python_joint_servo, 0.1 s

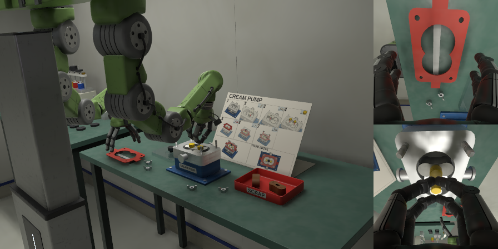R joints -14 -1 39 74 150 135 -31, 496 -10 996, 0 34 -94, -100 -1 0, 0, tips 18 -6 145, 18 5 144, -18 5 145, -18 -6 145. L joints 30 -26 61 64 137 123 -73, 392 379 920, 0 0 -100, 100 0 0, 126, tips 18 74 146, 18 -74 146, -18 -74 146, -18 74 146. Torso joints 841. Base. Camera -444 -1004 1465, 64 71 -29, 73 -68 -7
right.servo_j([-0.238, -0.012, 0.684, 1.289, 2.614, 2.364, -0.534])
right.gripper.move(0.000)
right.move_thumb(0.018, -0.006, 0.145)
right.move_index(0.018, 0.005, 0.144)
right.move_middle(-0.018, 0.005, 0.145)
right.move_ring(-0.018, -0.006, 0.145)
left.servo_j([0.525, -0.452, 1.060, 1.126, 2.393, 2.151, -1.268])
left.gripper.move(0.126)
left.move_thumb(0.018, 0.074, 0.146)
left.move_index(0.018, -0.074, 0.146)
left.move_middle(-0.018, -0.074, 0.146)
left.move_ring(-0.018, 0.074, 0.146)
torso.move(0.841)
base.move(0.000, 0.000, 0.000)

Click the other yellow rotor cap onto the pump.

right.servo_j([-0.239, -0.012, 0.664, 1.291, 2.632, 2.335, -0.519])
right.gripper.move(0.002)
right.move_thumb(0.018, -0.009, 0.147)
right.move_index(0.018, 0.009, 0.147)
right.move_middle(-0.018, 0.010, 0.146)
right.move_ring(-0.018, -0.010, 0.146)
